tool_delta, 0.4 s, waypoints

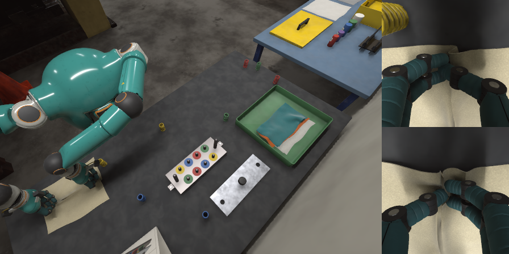R -625 762 97, -1 100 1, -61 -2 79, 0, tips 0 -5 142, 12 7 144, -12 8 145. L -472 763 200, -2 100 3, 47 4 -88, 0, tips 0 0 139, 12 -4 143, -12 -4 143. Base. Camera 777, -5 86 52, 100 5 0

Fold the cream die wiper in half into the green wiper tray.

R500499502500500500500t500520488i500483492m500482491 L500502502500500500500t500503506i500492504m500500504 B500500500
